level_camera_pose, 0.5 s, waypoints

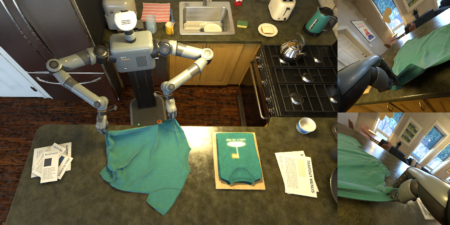R -456 1336 532, 3 97 -24, -17 -24 -96, 0, tips 17 42 123, 24 50 125, 6 46 124, -14 43 56. L -8 1323 643, 2 97 -26, -32 25 92, 0, tips 11 -47 120, 22 -35 118, 6 -63 126, -13 -48 119. Base. Camera 1459, -1 89 46, 100 1 0
R386834383503597476483476404000t500500500i500500500m500500500r500500500 L498831411502597474468525592000t500500500i500500500m500500500r500500500 B500500500

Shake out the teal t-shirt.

R385834386500598482460483410000t507537478i498478489m500482488 L498831412502597477462522590000t510470482i499510493m500517493
